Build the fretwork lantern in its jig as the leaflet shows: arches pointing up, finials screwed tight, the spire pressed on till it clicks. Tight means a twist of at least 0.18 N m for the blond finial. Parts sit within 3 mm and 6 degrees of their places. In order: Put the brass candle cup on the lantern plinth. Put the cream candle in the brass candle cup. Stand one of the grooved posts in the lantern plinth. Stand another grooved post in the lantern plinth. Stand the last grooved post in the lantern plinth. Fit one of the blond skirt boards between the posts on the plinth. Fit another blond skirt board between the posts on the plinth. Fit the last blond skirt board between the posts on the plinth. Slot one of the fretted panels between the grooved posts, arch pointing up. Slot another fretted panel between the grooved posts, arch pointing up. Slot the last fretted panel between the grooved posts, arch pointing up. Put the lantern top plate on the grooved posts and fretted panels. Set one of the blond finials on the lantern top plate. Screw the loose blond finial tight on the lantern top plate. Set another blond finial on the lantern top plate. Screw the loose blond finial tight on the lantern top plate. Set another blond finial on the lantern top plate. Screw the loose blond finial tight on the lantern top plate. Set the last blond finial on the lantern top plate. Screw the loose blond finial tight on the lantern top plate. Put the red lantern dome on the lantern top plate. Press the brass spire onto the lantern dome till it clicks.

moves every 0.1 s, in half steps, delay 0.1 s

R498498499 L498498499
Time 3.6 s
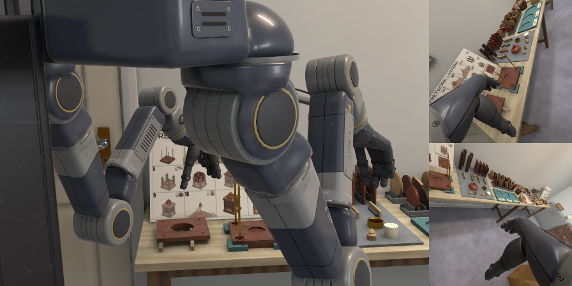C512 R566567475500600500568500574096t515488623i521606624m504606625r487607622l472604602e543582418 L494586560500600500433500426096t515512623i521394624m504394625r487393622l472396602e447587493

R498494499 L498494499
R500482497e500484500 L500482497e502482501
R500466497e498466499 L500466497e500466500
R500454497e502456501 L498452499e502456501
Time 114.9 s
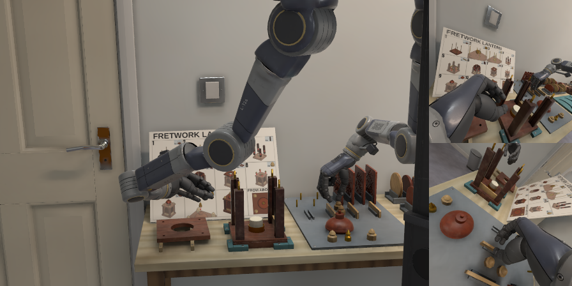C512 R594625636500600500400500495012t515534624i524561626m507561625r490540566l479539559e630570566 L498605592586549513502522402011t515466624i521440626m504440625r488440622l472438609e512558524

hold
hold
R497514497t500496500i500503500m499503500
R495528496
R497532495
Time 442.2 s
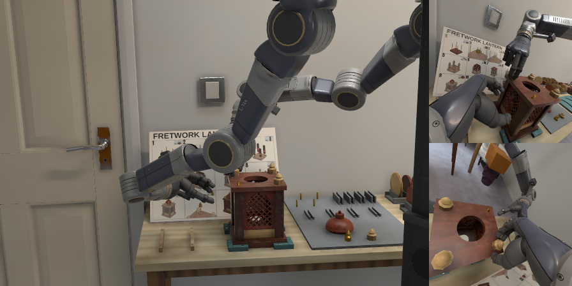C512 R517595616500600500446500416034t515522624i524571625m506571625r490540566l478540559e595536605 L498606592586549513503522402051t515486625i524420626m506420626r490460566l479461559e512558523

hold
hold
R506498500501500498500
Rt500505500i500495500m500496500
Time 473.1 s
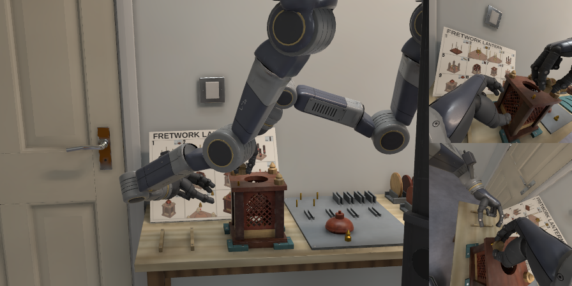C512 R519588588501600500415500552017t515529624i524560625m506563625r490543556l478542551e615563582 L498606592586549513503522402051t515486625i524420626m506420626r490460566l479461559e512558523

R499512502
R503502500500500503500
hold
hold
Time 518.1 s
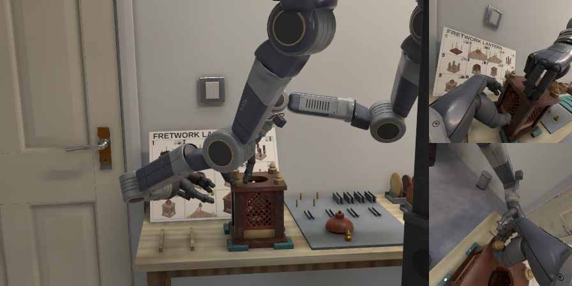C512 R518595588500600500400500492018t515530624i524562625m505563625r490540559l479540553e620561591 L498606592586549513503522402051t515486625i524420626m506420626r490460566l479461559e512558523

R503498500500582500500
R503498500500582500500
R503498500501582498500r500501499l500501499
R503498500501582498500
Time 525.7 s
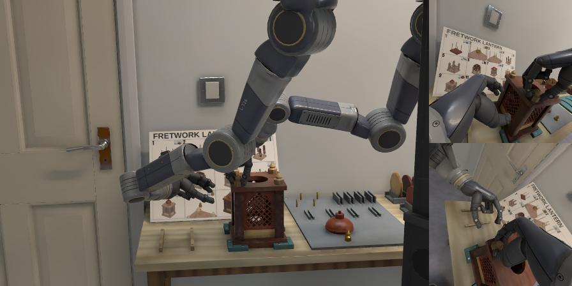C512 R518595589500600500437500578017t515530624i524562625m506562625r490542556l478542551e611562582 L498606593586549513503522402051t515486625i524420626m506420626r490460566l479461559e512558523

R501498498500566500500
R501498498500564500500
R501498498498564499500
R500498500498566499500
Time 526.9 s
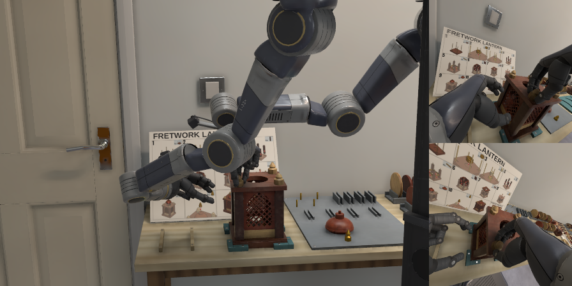C512 R518595589500600500545500589017t514530624i524562625m506562625r490542556l478542551e584549572 L498606592586549514503522402051t515486625i524420626m506420626r490460566l479461559e512558523

Rt505524492m499489495r500501500
hold
hold
Rt504520493i498489496m500491496
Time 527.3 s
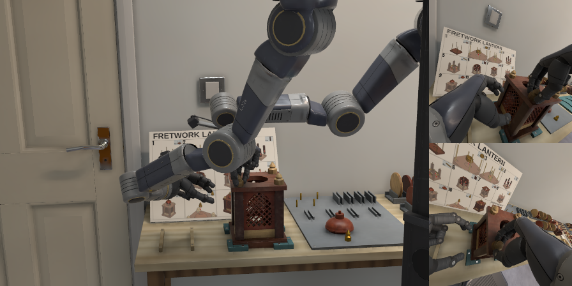C512 R518595589500600500545500589017t515530624i524562625m505561625r490543556l478542551e584549572 L498606592586549514503522402051t515486625i524420626m506420626r490460566l479461559e512558523

R503498500500496500500t501507498i499496499m500497499
R503498500500478500500t500499500i500501500m500501500e516508516
R502498501500454500500t500498500i500502500m500502500
R502500501500424500500t500497500i500503500m500503500
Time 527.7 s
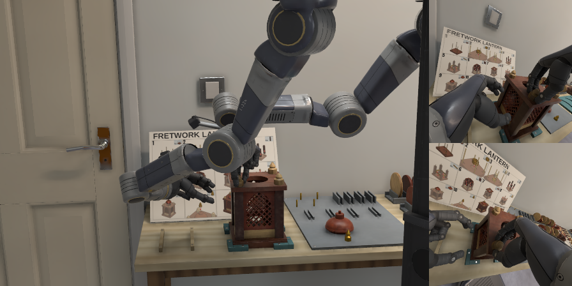C512 R518595589500600500529500596021t515527624i524564625m505563625r490543556l478542551e588552575 L498606592586549514503522402051t515486625i524420626m506420626r490460566l479461559e512558523

R503500500500402500500t500497500i500504500m500504500
R504500498500394500500t500494500i500507500m501507500r500500503l500499503
R504498498499394502500t500494500r500499504e590534529
R504498498499392502500t500498500l501497504
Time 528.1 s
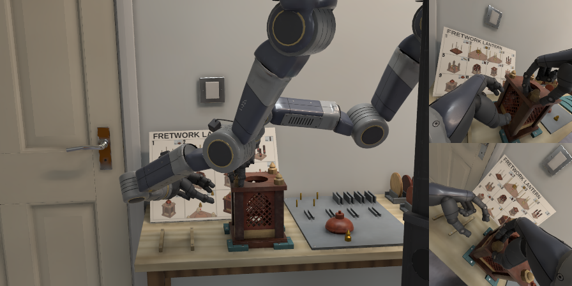C512 R518595589500600500454500589033t515522624i524570625m506570625r490542559l478541554e606561581 L498606592586549514503522402051t515486625i524420626m506420626r490460566l479461559e512558523

R504500498500392500500r500498505l501498503
R504500498500394500500r500499505l501499503
R503500500499396502500r500499505l500500502e541496535
R503500500499398502500r500500502l500500502
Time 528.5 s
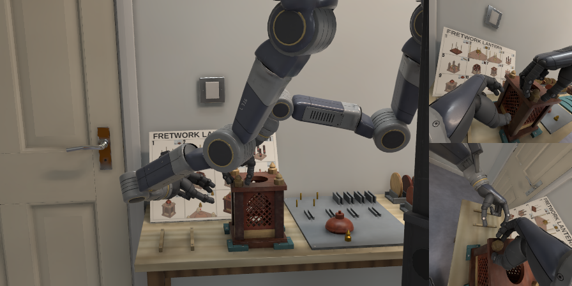C512 R518595588501600500404501529034t515522624i524571625m506571625r490540565l479539557e619563586 L498605592586549514503522402051t515486625i524420626m506420626r490460566l479461559e512558523

R503500503499398502500r500500501l500500502
R502500501499394502500
R502500501498392499500
R503498500498392499500
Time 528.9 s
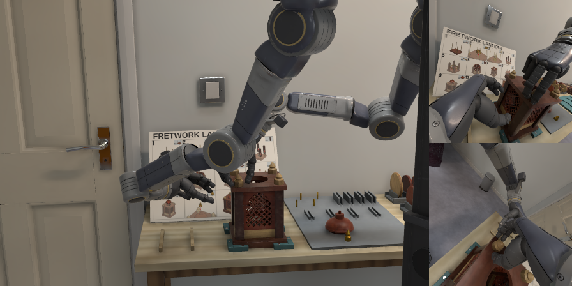C512 R519596589501600501412501452034t515522624i524571625m506571625r490540566l479539559e616554599 L498606593586549513503522402051t515486625i524420626m506420626r490460566l479461559e512558523

R502496501497392500500
R502496501497392500500
R501496498498394499500
R501496496498410499500
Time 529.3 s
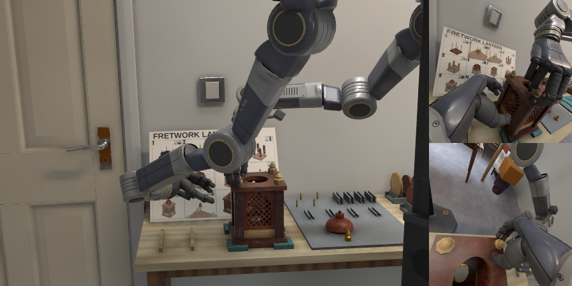C512 R519596589500600501473501404034t515522624i524571625m506571625r490540566l479539559e597540603 L498606593586549513503522402051t515486625i524420626m506420626r490460566l479461559e512558523

R501496496499432502500
R503496497499462502500
R504496498500486500500
hold
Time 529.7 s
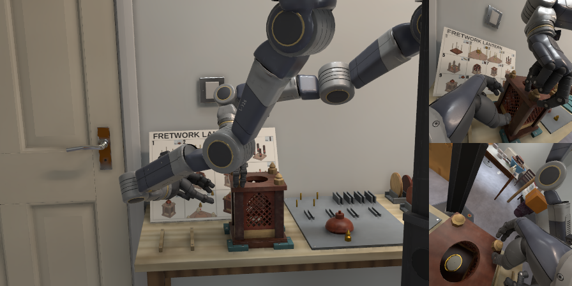C512 R518595588500600500506500400034t515522624i524571625m506571625r490540566l479539559e586533599 L498606592586549514503522402051t515486625i524420626m506420626r490460566l479461559e512558523

hold
hold
hold
Rt500504500i499495500m500495500
hold
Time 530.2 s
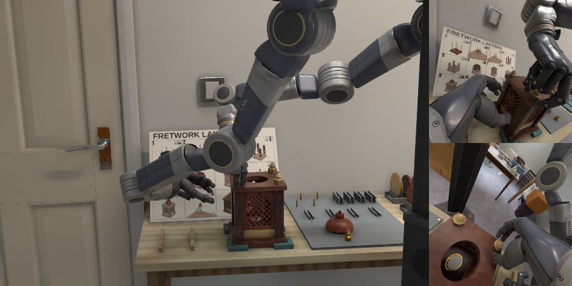C512 R518595589500600500506500400034t515522624i524571625m506571625r490540566l479539559e586533599 L498606592586549513503522402051t515486625i524420626m506420626r490460566l479461559e512558523

R504498501t500504500i500495500m500495500
R504498501500502500500t500504500i500495500m500495500
Ri500495500m500495500
R504498498500502500500t500504500i500497500m500495500
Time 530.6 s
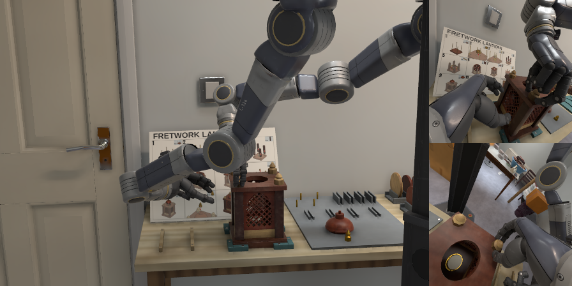C512 R518595589500600500505500400022t515527624i524565626m506564626r490540566l479539559e586533599 L498606592586549514503522402051t515486625i524420626m506420626r490460566l479461559e512558523

R504498498500512500500i500497499m500498499
R504498501500528500500t501513497i499493498m500494497r500500498l500500498
R504500501500546500500t502518494i498491497m500492496r500500497l501500497e552530523
R506500500499558502500
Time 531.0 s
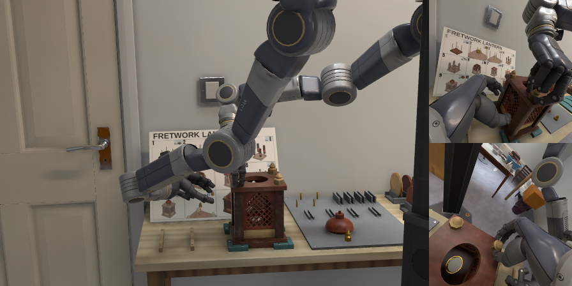C512 R518595589501600500491500400019t514529624i524563625m506563625r490540564l479539558e592537602 L498606592586549514503522402051t515486625i524420626m506420626r490460566l479461559e512558523

R504498498499562502500t503518494i498490497m499490496r500500497l501501497
R504498498500564500500t504520493i498489496m499489495r500500497
R504498498500566500500t504523492i498487496m500488495l500500498
R504498498502566501500m500489495r499500497l500500498
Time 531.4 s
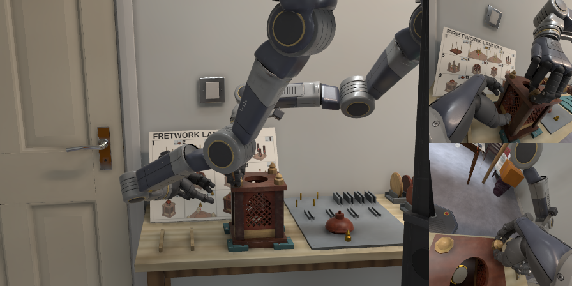C512 R518595589500600500446500416017t514530624i523563625m506562625r491540561l479540555e607547603 L498606593586549513503522402051t515486625i524420626m506420626r490460566l479461559e512559523

R504498498502564501500l500500498e552532489
R504498498500564500500r500501497l500501498
R503498500500564500500
R503498500500566500500
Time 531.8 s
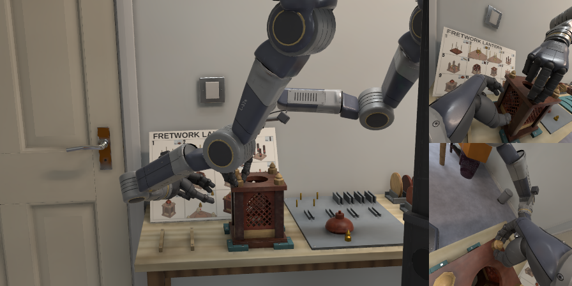C512 R518595589500600500413500451017t513530624i523563625m506562625r490541558l479540552e617554599 L498606592586549513503522402051t515486625i524420626m506420626r490460566l479461559e512558523

R501498498500566500500t506520493i499490496m500490495r499501499l500501499
R501500498500562500500t508523492i498489496m500488495
R503498500500492500500r500501499
Rt510524492r500501499
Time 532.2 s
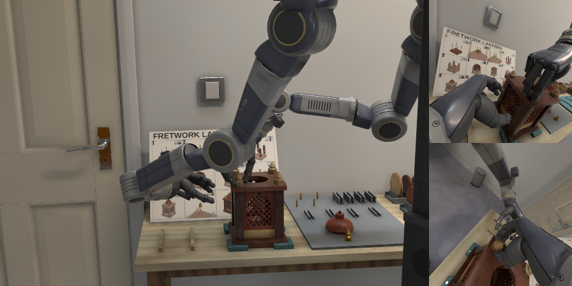C512 R518595588500600500401500489018t511529624i524561625m507563625r490542557l478541551e620558595 L498605592586549514503522402051t515486625i524420626m506420626r490460566l479461559e512558523

hold
hold
hold
R504498498502512501500
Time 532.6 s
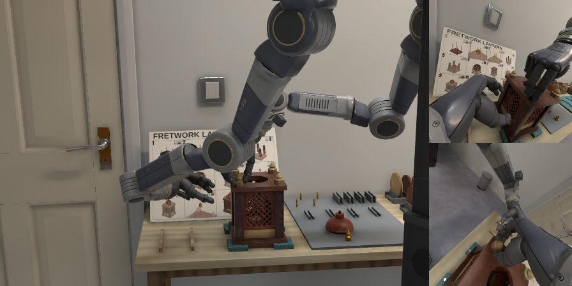C512 R518595589500600500403500475018t513529624i524562625m507562625r490542556l478541551e619557596 L498606593586549513503522402051t515486625i524420626m506420626r490460566l479461559e512558523

R505496497502524501500t509530488i498486495m498485493r500501500
R505496497500528500500t509531487i498485494m498484492
R504498498500528500500t510531487
R503498500500528500500m500483492
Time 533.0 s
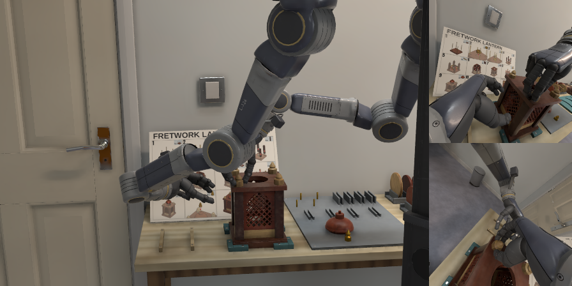C512 R519595588500600500400500491016t516531624i525562625m505563625r490543556l478541551e621560593 L498606592586549513503522402051t515486625i524420626m506420626r490460566l479461559e512558523

R503498500500526500500
R503498500500516500500
hold
R503498500500502500500
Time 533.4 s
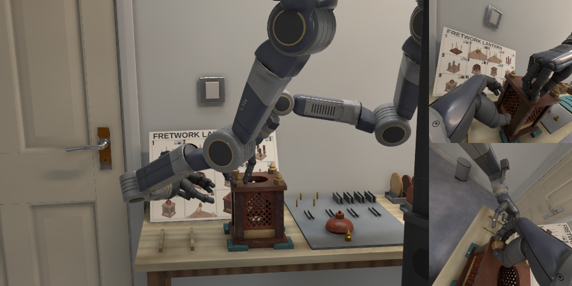C512 R519595588500600500400500506016t515531623i525561625m506563625r490543556l478541551e621561590 L498606592586549513503522402051t515486625i524420626m506420626r490460566l479461559e512558523

hold
R503498500500502500500
R503498500500510500500
R503498500500520500500
R503498500500522500500
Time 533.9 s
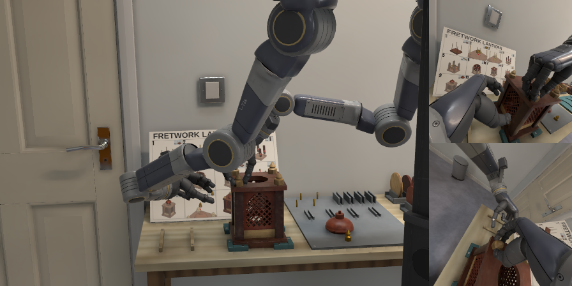C512 R519595588500600500401500513016t514531623i525561625m506563625r490543556l478541551e621561589 L498606592586549514503522402051t515486625i524420626m506420626r490460566l479461559e512558523

R503498500500522500500
hold
hold
hold
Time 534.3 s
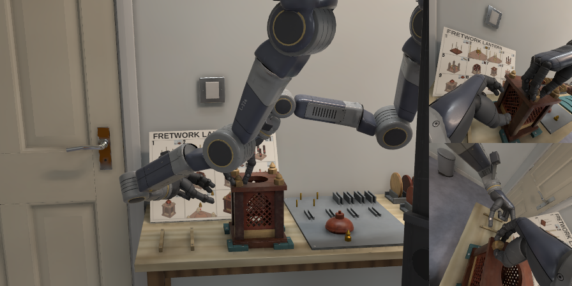C512 R518595588500600500402500522016t513531623i525561624m506563625r490543556l478541551e621562588 L498606592586549514503522402051t515486625i524420626m506420626r490460566l479461559e512558523

R504498501500514500500
R503498503500526500500
R503498503500520500500t511529487i496486495m499482491
hold
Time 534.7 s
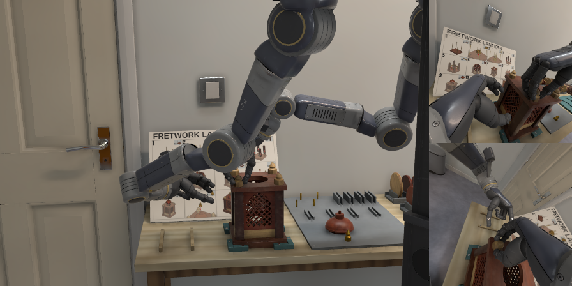C512 R518595588500600500405500532015t513531623i525561624m506563625r490543556l478541551e620563586 L498605592586549514503522402051t515486625i524420626m506420626r490460566l479461559e512558523

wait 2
Rt506515495i497492497m501491496
Rt499500500i500499500m501500500
Rt500498500i500501500m500502500
Rt500498500i500503500m499503500
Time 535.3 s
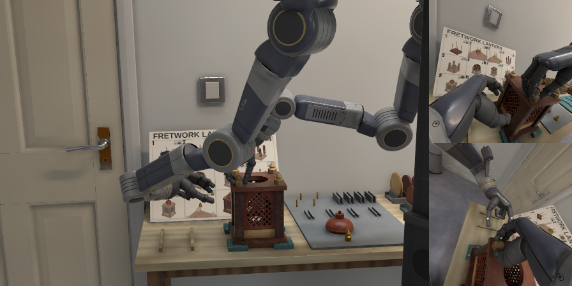C512 R518595588500600500406500533018t512530624i526562625m505564625r490543556l478541551e620563586 L498606592586549514503522402051t515486625i524420626m506420626r490460566l479461559e512558523

Rt501498500i500504500m499504500
R503498500t501494500i500507500m500506500r500499502l500499501
Rt502494500i499507500m501505500r500500504l501497503
Rt501496501i498505500m502503500r500499504l500498505
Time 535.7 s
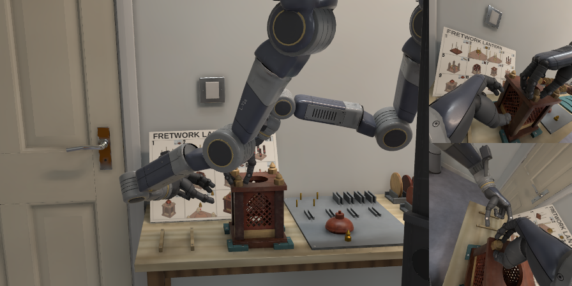C512 R518595589500600500406500533028t513525624i526568625m504569625r490542557l478541552e620563586 L498606593586549513503522402051t515486625i524420626m506420626r490460566l479461559e512558523

Rt501498501i498502500l500499503
Ri499500500r500497504l500500502
Rr500498504l501500502
Rr500499505
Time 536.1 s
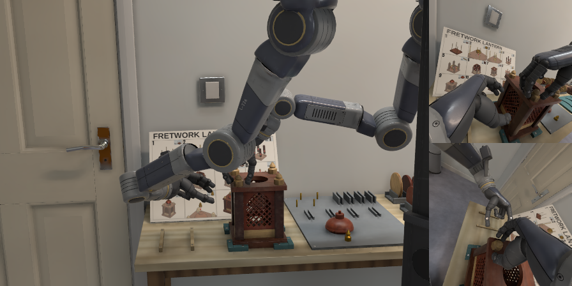C512 R518595589500600500406500533034t514522624i524572625m506571625r490540562l478539556e620563586 L498606592586549513503522402051t515486625i524420626m506420626r490460566l479461559e512558523

R504486498r500500502l501500502
R501462498r500500502l500500502
R504448501
R512450502
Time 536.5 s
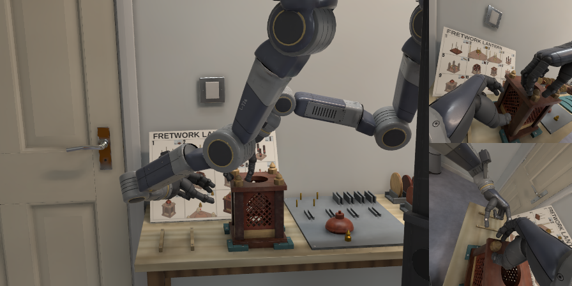C512 R518590589499600500406499533034t515522624i524571625m506571625r490540566l479539559e618562588 L498606592586549513503522402051t515486625i524420626m506420626r490460566l479461559e512558523

R530462505500502500500l500500501
R552476510e534510494
R575492516501504498500
R593506521
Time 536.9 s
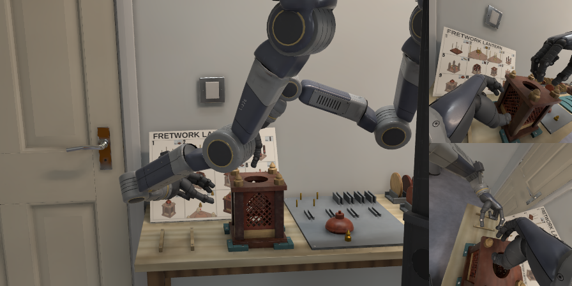C512 R526583591499600500406499534034t515522624i524571625m506571625r490540566l478539560e625564585 L498606592586549514503522402051t515486625i524420626m506420626r490460566l479461559e512558523

R601516523500504500500
R603520524500506500500
R601520523498506499500
R600520521500504497500
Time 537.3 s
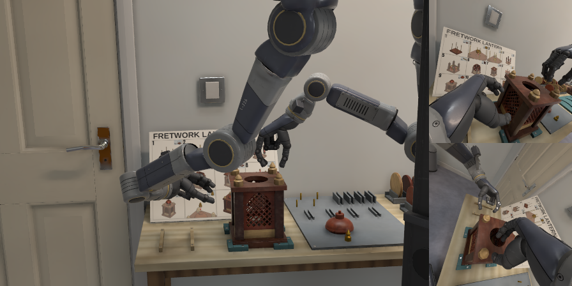C512 R548586596499600500408499538034t515522624i524571625m506571625r490540566l478539560e638571560 L498605592586549513503522402051t515486625i524420626m506420626r490460566l479461559e512558523

R600522524501504498500
R600522527501504498500
R600526527501504498500
R600532527500506497500
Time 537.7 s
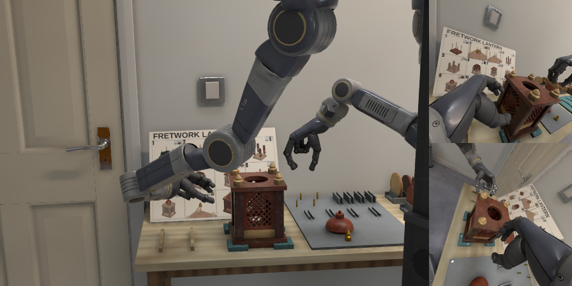C512 R569591601499600500409499541034t515522624i524571625m506571625r490540566l478539560e634568532 L498605592586549514503522402051t515486625i524420626m506420626r490460566l479461559e511558523

R592542525
R580550520500504500500
R565564516
R549576510501502498500e482492485
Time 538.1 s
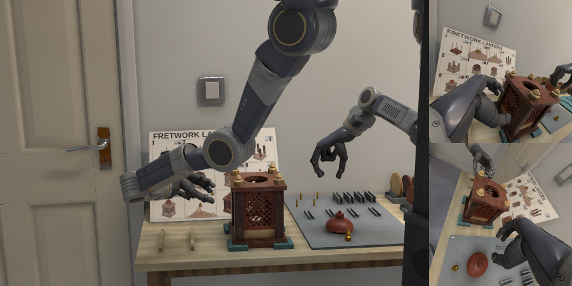C512 R587601607499600500411499545034t515522624i524571625m506571625r490540566l478539560e629565525 L498605592586549513503522402051t515486625i524420626m506420626r490460566l479461559e511558523

R532578506e484494491
R516570503
R506548500500502500500
R501522498
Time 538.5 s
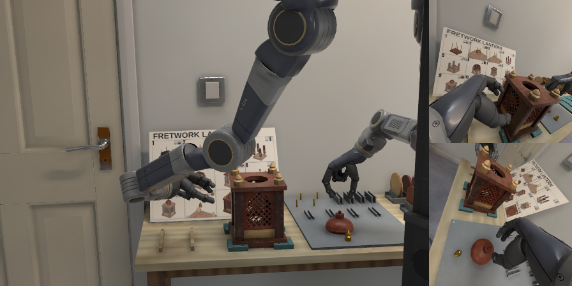C512 R593617608500600500411500545034t515522624i524571625m506571625r490540566l478539560e627564523 L498606592586549514503522402051t515486625i524420626m506420626r490460566l479461559e511558523

R501504498
hold
hold
hold
R498512499500498500500t500498500i500502500m500502500
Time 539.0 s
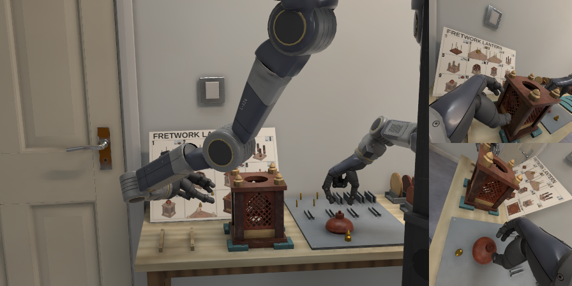C512 R593618608500600500411500546034t515522624i524571625m506571625r490540566l478539560e627564523 L498605592586549513503522402051t515486625i524420626m506420626r490460566l479461559e511558523

R496528499
R497532497
R498530496
R500528497
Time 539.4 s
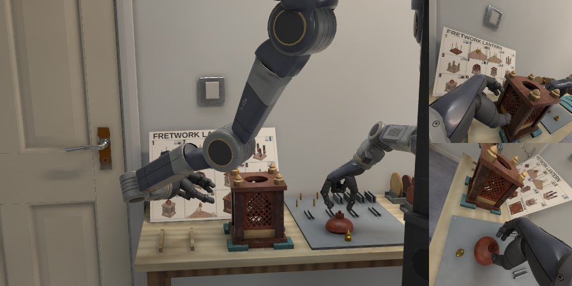C512 R592623608500600500411500545038t514520624i524573625m506573625r490540566l478539560e628564524 L498606592586549513503522402051t515486625i524420626m506420626r490460566l479461559e511558523

R501526498
R503516500
hold
hold
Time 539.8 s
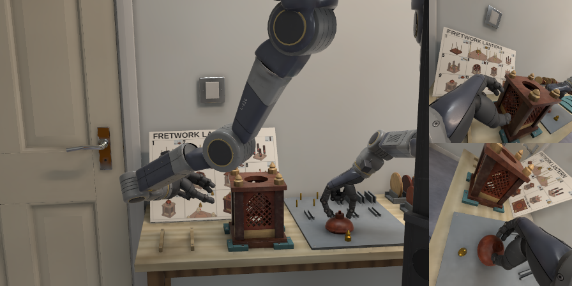C512 R592628608500600500411500545038t514520624i524573625m506573625r490540566l478539560e628564524 L498605592586549513503522402051t515486625i524420626m506420626r490460566l479461559e511558523

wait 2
Rt501506500i500496500m500495500
hold
Rt500506500i500496500m500495500
Rt500505500i500496500m500495500
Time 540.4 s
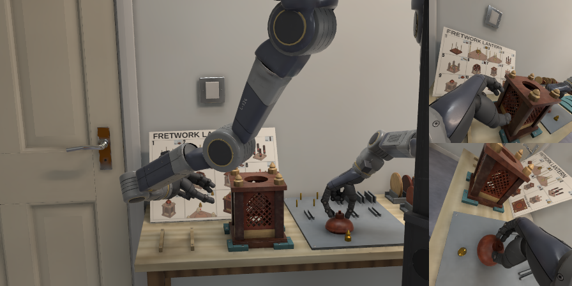C512 R592628608500600500411500545028t515526624i524569625m506568625r490540566l478539560e628564524 L498605592586549513503522402051t515486625i524420626m506420626r490460566l479461559e511558523

Rt500504500i500496500m500495500
Rt500499500i500496500m500495500
Rt500499500i500496500m500495500
Ri500496500m501500500
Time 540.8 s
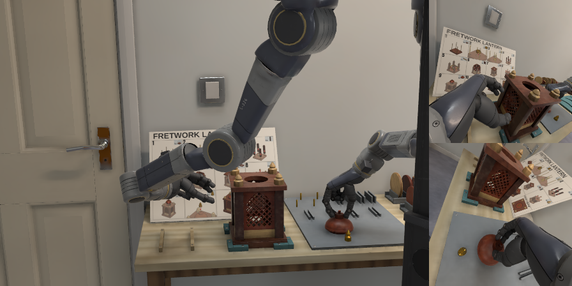C512 R592628608500600500411500545022t515526625i524564625m506563626r490540566l478539560e628564524 L498605592586549513503522402051t515486625i524420626m506420626r490460566l479461559e511558523

Ri500495500m500501500
Ri500495500
Ri500495500
Rt500508498i499498499m500496499r500500499l500500499
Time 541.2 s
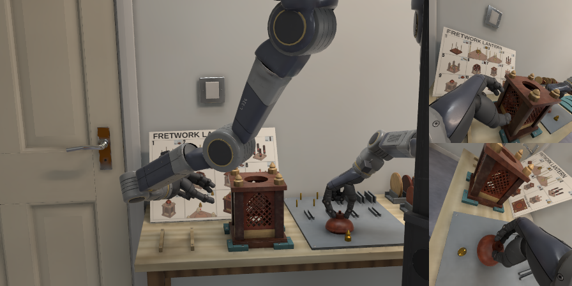C512 R592628608500600500411500545021t515526625i524560626m506564626r490540566l478539560e628564524 L498605592586549513503522402051t515486625i524420626m506420626r490460566l479461559e511558523

Rt501514497i499496498m500494498r500500497l501500497
Rt501511497i499497498m500495498
R500482500t501512497i499495498m500495498r500500497l501501497
R502452501t501513497i499494498m500494498r500500497l501501497
R500426500t501514496m500493497r500500497
